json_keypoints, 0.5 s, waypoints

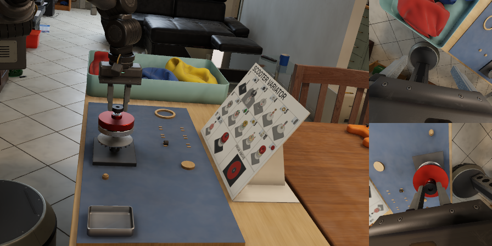R 286 -563 162, 0 0 -100, -95 31 0, 31. L 386 -28 324, 0 0 -100, 0 -100 0, 110. Base. Camera -190 -1580 623, 52 75 -40, 85 -52 13
{"right": {"points": [285.6, -563.8, 282.1, 310.1, -571.2, 162.2, 262.0, -555.5, 162.0]}, "left": {"points": [386.2, -28.5, 444.3, 386.0, -93.2, 324.2, 386.0, 36.8, 324.5]}, "base": [0.0, 0.0, 0.000]}

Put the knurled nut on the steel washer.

{"right": {"points": [284.8, -563.2, 281.8, 299.7, -580.6, 161.9, 271.0, -545.4, 161.8]}, "left": {"points": [385.9, -28.5, 444.4, 385.7, -93.2, 324.3, 385.8, 36.8, 324.6]}, "base": [0.0, 0.1, 0.000]}
